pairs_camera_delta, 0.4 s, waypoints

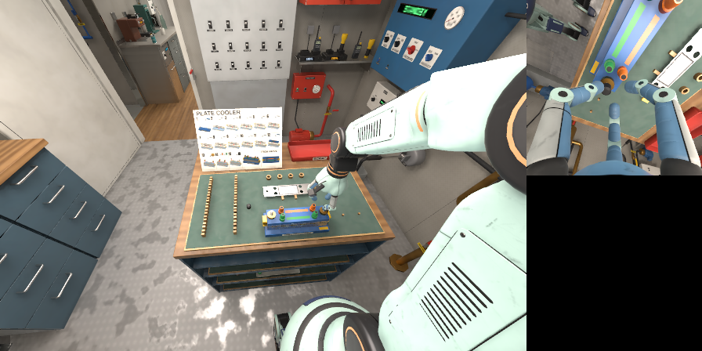R 208 87 612, -1 66 75, -9 -75 66, 36, tips 0 -26 147, 23 13 147, -23 13 147. Base. Head -5 49. Camera 680, 0 -66 -75

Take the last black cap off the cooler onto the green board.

position x=+20 y=+6 z=+0 rotation rx=+0.2 ry=+0.6 rz=-0.6 grip=+1 index index_x=+1 index_y=+1 index_z=+0 middle middle_x=-1 middle_y=+0 middle_z=+0 | base forward=+0 left=+0 turn_left=+0.0
